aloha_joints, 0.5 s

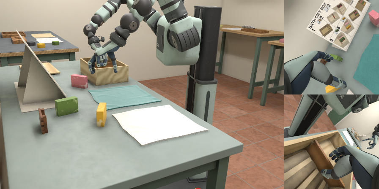R joints 135 31 20 104 3 -55 -122, 420 -168 70, 0 4 -100, -49 87 4, 43, tips 13 12 104, 18 67 105, 3 67 105, -11 68 102. L joints 157 -12 -48 132 -45 -2 -19, 424 322 159, -1 0 -100, -100 0 1, 72, tips 13 4 105, 20 -79 106, 5 -83 105, -8 -34 56. Torso joints 655. Base. Camera 460 1325 423, -17 -93 -34, -98 17 2
[2.740, -0.204, -0.832, 2.296, -0.783, -0.032, -0.332, 0.90, 0.013, 0.004, 0.105, 0.020, -0.079, 0.106, 0.005, -0.083, 0.105, -0.008, -0.034, 0.056, 2.359, 0.538, 0.341, 1.817, 0.051, -0.964, -2.135, 0.53, 0.013, 0.012, 0.104, 0.018, 0.067, 0.105, 0.003, 0.067, 0.105, -0.011, 0.068, 0.102, 0.655, 0.000, 0.000, 0.000]

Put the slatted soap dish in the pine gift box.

[2.624, -0.103, -0.825, 2.039, -0.732, -0.115, -0.184, 0.51, 0.013, -0.011, 0.105, 0.020, -0.066, 0.106, 0.005, -0.067, 0.105, -0.008, -0.034, 0.056, 2.468, 0.561, 0.456, 1.820, 0.119, -0.963, -1.883, 0.59, 0.013, 0.010, 0.104, 0.018, 0.070, 0.105, 0.003, 0.069, 0.105, -0.011, 0.069, 0.102, 0.654, 0.000, 0.000, 0.000]
